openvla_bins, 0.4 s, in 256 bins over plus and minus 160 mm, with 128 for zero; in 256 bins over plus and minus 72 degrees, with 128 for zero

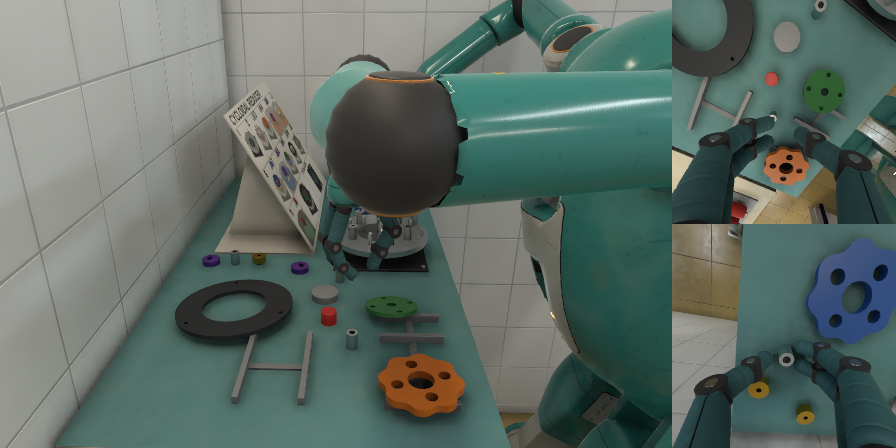R 162 -90 1291, -6 92 38, -98 1 -20, 23, tips 0 -21 146, 12 20 147, -12 19 146. L 33 52 721, 0 92 39, 91 -17 39, 21, tips 0 20 146, 12 -18 147, -12 -19 147. Base. Camera 452, 0 -92 -39

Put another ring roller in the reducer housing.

128 130 129 128 128 128 36 128 133 128 128 123 128 128 124 127 128 128 128 128 128 128 42 128 128 128 128 128 128 128 128 128 128 128 128
